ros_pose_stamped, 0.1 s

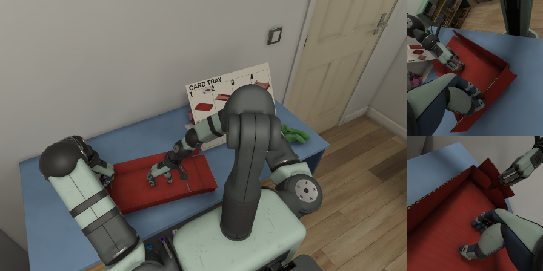R 478 38 14, 0 0 -100, 39 92 0, 47, tips 11 8 104, 18 67 105, 3 69 105, -10 70 102. L 518 240 94, 7 34 -94, 19 92 34, 1, tips 13 -29 104, 18 -42 105, 4 -43 104, -13 -41 103. Base. Camera -152 192 911, 62 -34 -71, -48 -88 0
right_pose: {position: {x: 0.4784, y: 0.0380, z: 0.0136}, orientation: {x: 0.199, y: 0.980, z: 0.001, w: 0.000}}
right_gripper: {position: 0.0469}
right_thumb: {thumb_x: 0.0111, thumb_y: 0.0084, thumb_z: 0.1043}
right_index: {index_x: 0.0176, index_y: 0.0669, index_z: 0.1050}
right_middle: {middle_x: 0.0032, middle_y: 0.0687, middle_z: 0.1047}
right_ring: {ring_x: -0.0105, ring_y: 0.0703, ring_z: 0.1023}
left_pose: {position: {x: 0.5184, y: 0.2401, z: 0.0935}, orientation: {x: 0.100, y: 0.979, z: 0.174, w: 0.018}}
left_gripper: {position: 0.0010}
left_thumb: {thumb_x: 0.0127, thumb_y: -0.0288, thumb_z: 0.1045}
left_index: {index_x: 0.0175, index_y: -0.0418, index_z: 0.1048}
left_middle: {middle_x: 0.0040, middle_y: -0.0429, middle_z: 0.1044}
left_ring: {ring_x: -0.0129, ring_y: -0.0409, ring_z: 0.1031}
base: {forward: 0.0000, left: 0.0000, turn_left: 0.000}

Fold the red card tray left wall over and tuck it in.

right_pose: {position: {x: 0.4768, y: 0.0366, z: 0.0050}, orientation: {x: 0.199, y: 0.980, z: -0.001, w: -0.002}}
right_gripper: {position: 0.0463}
right_thumb: {thumb_x: 0.0123, thumb_y: 0.0103, thumb_z: 0.1046}
right_index: {index_x: 0.0177, index_y: 0.0690, index_z: 0.1059}
right_middle: {middle_x: 0.0032, middle_y: 0.0688, middle_z: 0.1052}
right_ring: {ring_x: -0.0105, ring_y: 0.0705, ring_z: 0.1024}
left_pose: {position: {x: 0.5193, y: 0.2400, z: 0.0928}, orientation: {x: 0.099, y: 0.980, z: 0.174, w: 0.017}}
left_gripper: {position: 0.0045}
left_thumb: {thumb_x: 0.0127, thumb_y: -0.0268, thumb_z: 0.1035}
left_index: {index_x: 0.0175, index_y: -0.0448, index_z: 0.1048}
left_middle: {middle_x: 0.0040, middle_y: -0.0469, middle_z: 0.1044}
left_ring: {ring_x: -0.0139, ring_y: -0.0459, ring_z: 0.1031}
